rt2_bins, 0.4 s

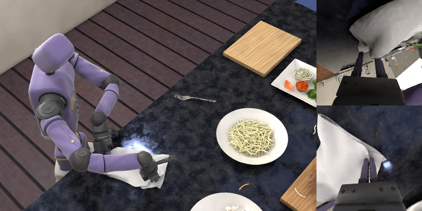R 421 -316 18, 16 15 -98, 42 -90 -7, 2. L 222 -234 36, 10 -68 -73, 83 -34 43, 27. Camera 503 -1168 1440, -3 66 -75, 100 -3 -6

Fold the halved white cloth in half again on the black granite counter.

0 128 128 128 128 128 128 255 121 149 154 128 128 128 153
